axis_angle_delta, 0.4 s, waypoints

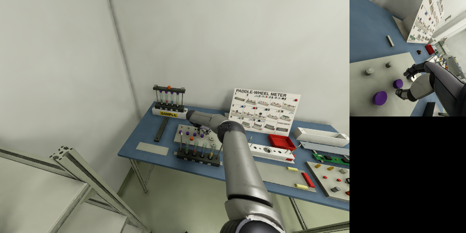R 546 -435 901, 0 0 -100, -31 -95 0, 35, tips 12 16 104, 20 63 105, 6 64 105, -8 34 56. Base. Head -24 40. Camera 129 -37 1508, 70 -31 -64, -41 -91 0

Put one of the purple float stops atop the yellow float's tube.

position: 0.1 -0.1 -1.8; rotation: -0.41 -0.46 0.78 0.5; gripper: 2.2; thumb: 0.0 0.7 0.0; index: 0.0 -0.7 0.0; middle: 0.0 -0.8 0.0; ring: 0.0 0.0 0.0
base: 0.0 0.0 0.0
